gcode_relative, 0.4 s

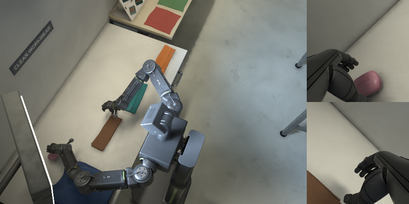R 511 -170 908, 7 1 -100, 100 0 7, 46, tips 13 10 104, 18 68 106, 3 68 105, -10 68 102, -23 70 92. L 689 205 886, 8 0 -100, -100 0 -8, 80, tips 12 7 104, 18 -86 105, 3 -86 105, -10 -86 103, -24 -85 87. Base. Camera -77 543 2641, 17 -46 -87, -92 -39 3

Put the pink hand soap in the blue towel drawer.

T1 G91 G1 X-3.5 Y-4.3 Z1.4 A0.0 B-1.0 C0.0 S45.8
T2 G91 G1 X5.5 Y6.0 Z-2.0 A-0.2 B-0.2 C-0.1 S79.6
